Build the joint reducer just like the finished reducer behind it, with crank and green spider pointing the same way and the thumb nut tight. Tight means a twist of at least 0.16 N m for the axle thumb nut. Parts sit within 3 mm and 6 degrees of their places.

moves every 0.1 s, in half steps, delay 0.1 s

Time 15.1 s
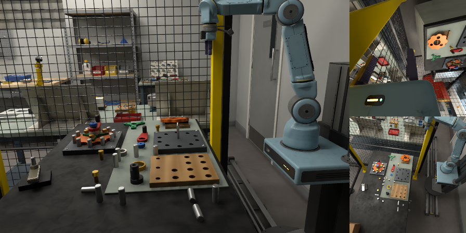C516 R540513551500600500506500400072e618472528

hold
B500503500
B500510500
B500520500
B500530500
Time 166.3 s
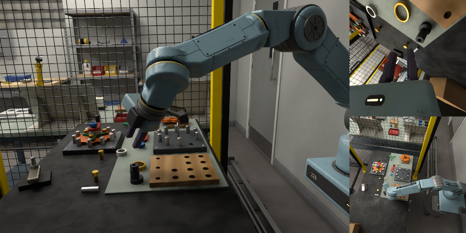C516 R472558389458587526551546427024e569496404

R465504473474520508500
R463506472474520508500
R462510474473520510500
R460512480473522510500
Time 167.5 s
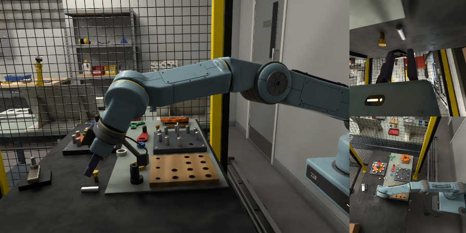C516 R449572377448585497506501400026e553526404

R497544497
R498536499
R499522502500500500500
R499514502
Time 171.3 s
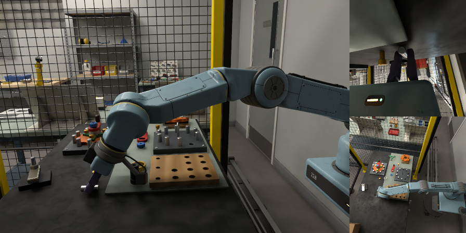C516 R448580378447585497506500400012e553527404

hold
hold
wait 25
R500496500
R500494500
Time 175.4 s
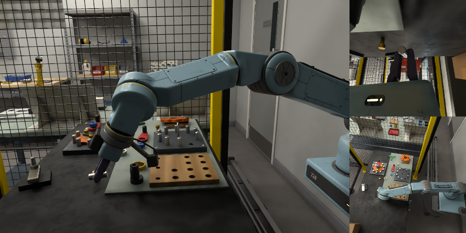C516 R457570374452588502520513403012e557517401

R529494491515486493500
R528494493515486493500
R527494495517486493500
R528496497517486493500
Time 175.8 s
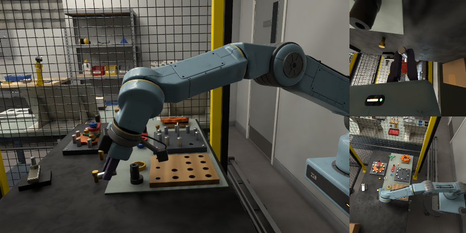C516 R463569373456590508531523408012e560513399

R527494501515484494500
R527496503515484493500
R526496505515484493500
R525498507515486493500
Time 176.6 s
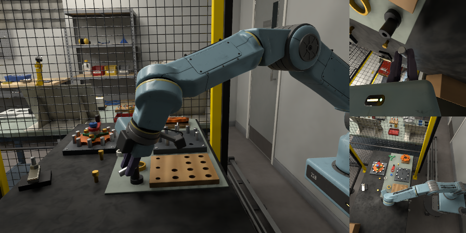C516 R474568376462590520554539426012e566503398

R526500517515486493500
R526500517515484493500
R525500519516484495500
R525500519516484495500
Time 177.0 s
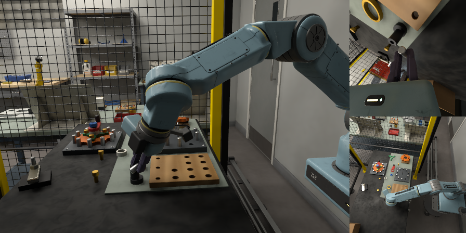C516 R479568380464589526564544437012e570498398

R523500519515486493500
R519500517513488494500
R516498514512488496500
R515498512510490495500
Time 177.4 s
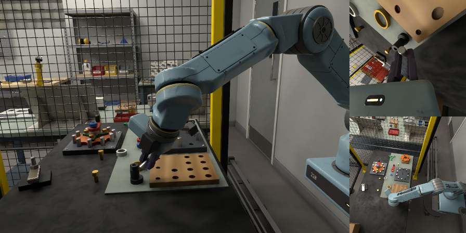C516 R484568384464588531572547449012e572495398

R512500508508494496500
R507500509507494498500
R506500506505496498500
R505500504503498499500
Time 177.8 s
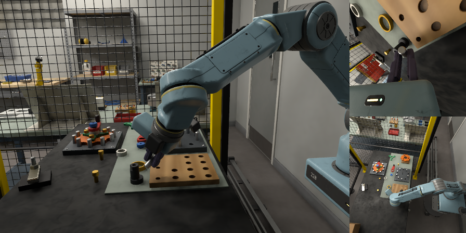C516 R486568385465587534575548455012e573494398

R502500501
hold
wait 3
R501500503
R501500504503498499500
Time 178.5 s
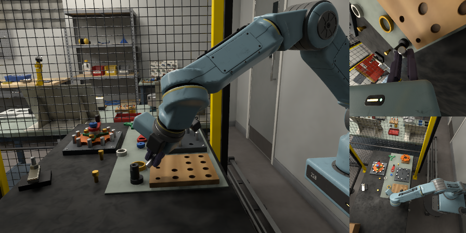C516 R486568385465587534575548455012e574493398

R504500506503496497500
R506500508505494498500
R506500513507494498500
R509500516508492496500
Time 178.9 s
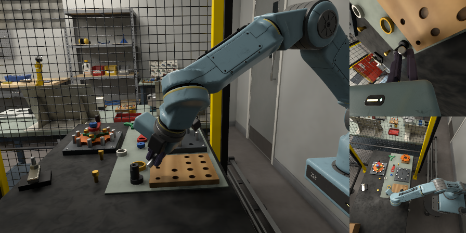C516 R487568387465587536578548459012e574492399

R511500518510490495500e505490510
R514498522512488496500
R514498526514488496500
R514498528515488494500
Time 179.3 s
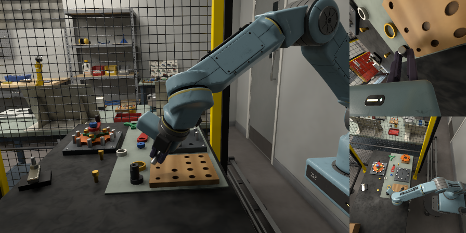C516 R490568391465585540582549469012e576490400

R514498526513486494500
R514498526515486494500
R514498526515486494500
R514500526515486494500
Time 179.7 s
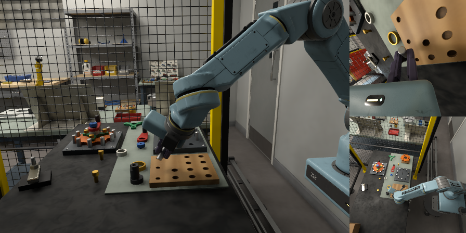C516 R493567397464582545586548483012e578487401

R514498528513488494500
R516496527513488494500
R516498527515486494500
R514498526515486494500
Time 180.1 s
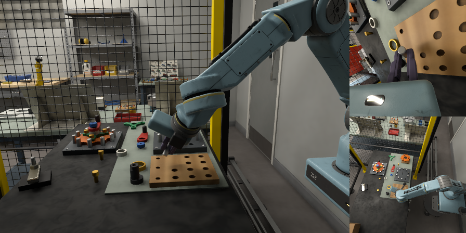C516 R496567403463579550589545496012e581484402

R514498526515486494500
R514498526515486494500
R514498526515486494500
R514498526513488494500
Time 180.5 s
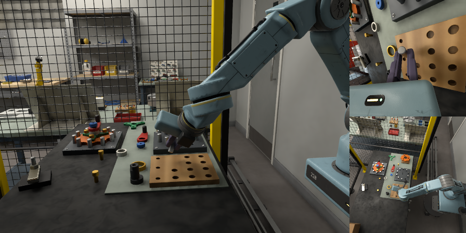C516 R499567409460574554591540511012e583482403

R516498527513488494500
R514498526515486494500
R514498526515486494500
R514498526513488494500
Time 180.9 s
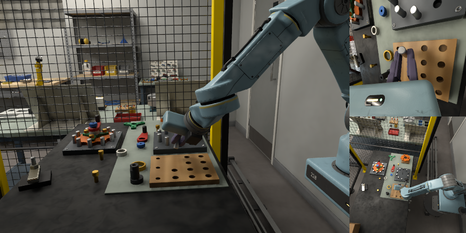C516 R502566415458570557591535524012e586480404

R514498528513488494500
R512500527515486494500
R512502527515486494500
R514500528515486494500
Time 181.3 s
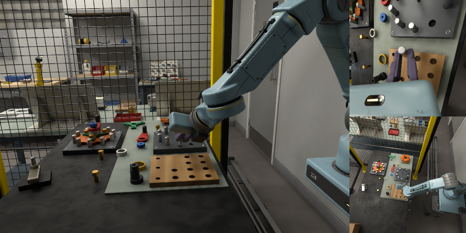C516 R505566421455566560589527537012e587478404

R514500526515486494500
R512502525513488494500
R512504527513488494500
R512502527515486494500
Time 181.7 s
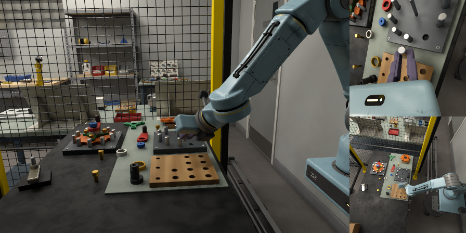C516 R508567426452562562586519548012e589477405

R512502525515486494500
R510502527515486494500
R509502529515486494500
R510502527513488494500
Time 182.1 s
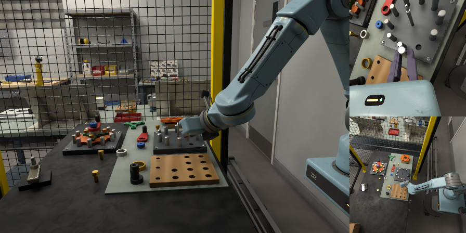C516 R510567432448557563581509558012e590476405

R509504522512488496500
R507506522512488496500
R506512515
R504516508503496499500
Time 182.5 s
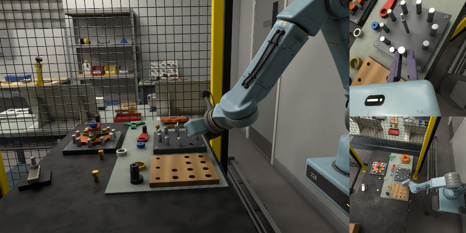C516 R512568437444554563576501566012e590476405

R501516504
R499512502
hold
R500504500
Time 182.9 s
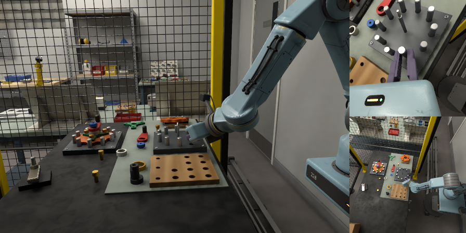C516 R512571438444554563575501566012e588478404

R500502500
hold
hold
hold
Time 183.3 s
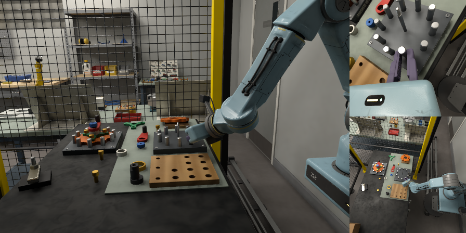C516 R512572438444554563575501566012e588478404

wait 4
R500502500
R502504501
R502504501
R502504501
R500506500
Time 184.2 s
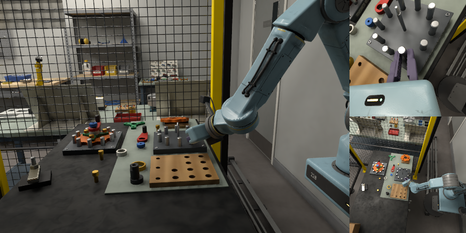C516 R512573438444554563575501566012e588478404

R500506500
R500506500
R500506500
R500506500
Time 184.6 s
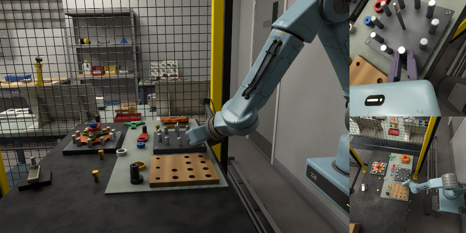C516 R512574438444554563575501566012e587479404

hold
R500504500
hold
R500502500
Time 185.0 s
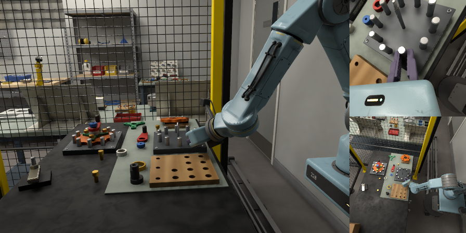C516 R512575438444554563575501566012e586479404

hold
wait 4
R500500500500500500515
R500500500500500500508
hold
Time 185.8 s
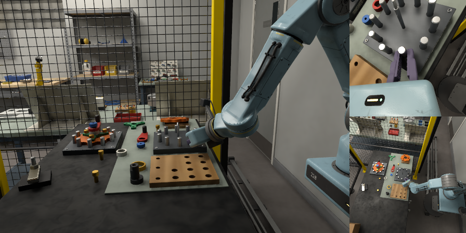C516 R512575438444554563575501566016e586479404

hold
hold
hold
R502496501
R504492499
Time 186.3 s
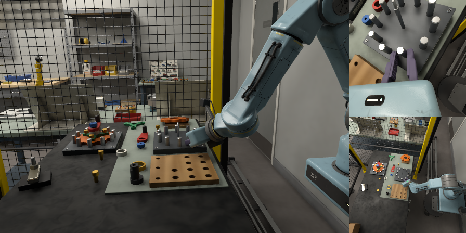C516 R512574438444554563575501566020e586479404

R508484496
R509476493500502500504
R508468494497508501500
R507468498492516504500
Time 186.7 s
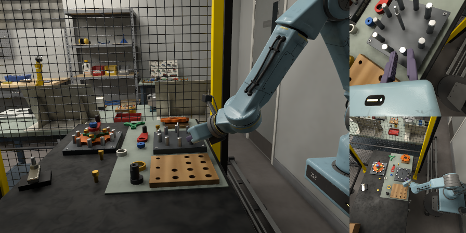C516 R514570437445554564576501564024e590476404

R507474504488522504500
R507478509486526504500
R507480511485530506500
R505482510485530506500
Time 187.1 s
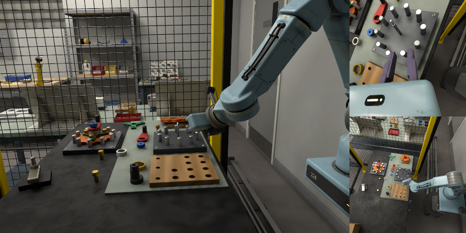C516 R516564439456559568587510548024e593474407

R507484511485530506504
R506482513485530506503
R504482514485530506500
R504484514484530505500
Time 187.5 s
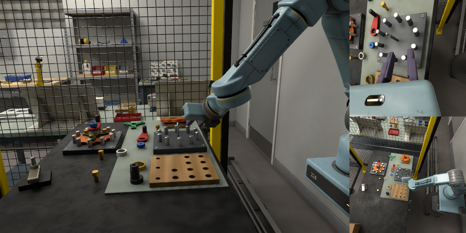C516 R517561441468565569595518526027e593472410

R503486516484530505500
R502486518485530506503
R500488519485530506500
R498488523485530506505
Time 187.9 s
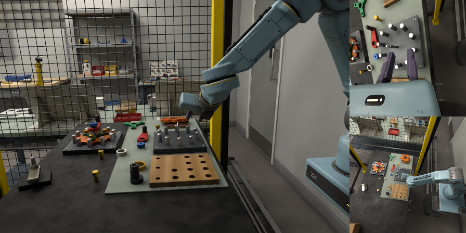C516 R517558445481572567597524502030e592472414

R499490527485530506500
R497492528485530506500
R493496532485528506500
R492496535484530505503
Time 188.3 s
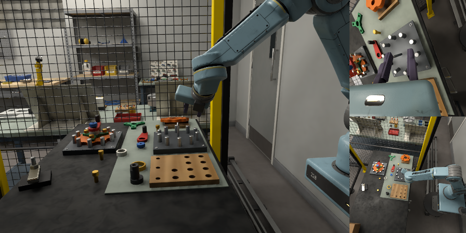C516 R516556451492578562594527477033e590473419

R491498539484530505500
R491500539485530506500
R491500539485530506500
R491498537485528506504
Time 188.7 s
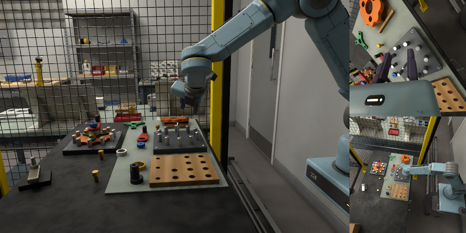C516 R514556459502585552585526454036e586475425

R491500537485528506500
R489500538485530506500
R490500541485530506500
R490500541484530505504
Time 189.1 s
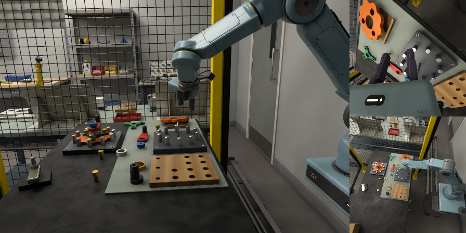C516 R512555468509591541571523434040e582478431

R490502541484530505500
R490502541485530506500
R490504541485530506500
R489504538485528506504
